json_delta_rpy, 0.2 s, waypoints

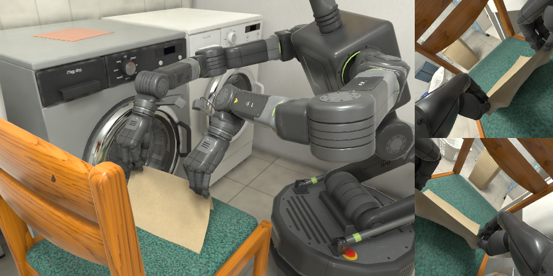R 717 116 589, 0 -1 -100, 58 81 -1, 0, tips 15 36 124, 23 49 125, 4 50 126, -12 47 122, -27 48 109. L 569 240 590, 0 0 -100, -78 -63 1, 0, tips 15 -34 124, 18 -49 125, 4 -45 124, -12 -47 122, -28 -67 109. Camera 644 896 1065, -13 -88 -46, -99 14 1

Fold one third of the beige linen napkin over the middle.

{"right": {"position": {"x": -21.4, "y": -27.2, "z": 29.6}, "rotation": {"roll": -0.9, "pitch": 0.8, "yaw": -1.5}, "thumb": {"thumb_x": 1.7, "thumb_y": 20.6, "thumb_z": -8.3}, "index": {"index_x": -3.2, "index_y": -11.6, "index_z": -5.3}, "middle": {"middle_x": 1.1, "middle_y": -6.3, "middle_z": -2.9}, "ring": {"ring_x": 0.0, "ring_y": -0.1, "ring_z": 0.0}, "little": {"little_x": 0.1, "little_y": 0.0, "little_z": 0.0}}, "left": {"position": {"x": -19.7, "y": -24.2, "z": 28.6}, "rotation": {"roll": -0.5, "pitch": 1.0, "yaw": -3.5}, "thumb": {"thumb_x": 2.4, "thumb_y": -18.7, "thumb_z": -6.9}, "index": {"index_x": 1.2, "index_y": 12.2, "index_z": -4.7}, "middle": {"middle_x": 0.7, "middle_y": 3.2, "middle_z": -1.2}, "ring": {"ring_x": 0.0, "ring_y": 0.1, "ring_z": -0.1}, "little": {"little_x": 0.1, "little_y": 0.3, "little_z": 0.0}}}
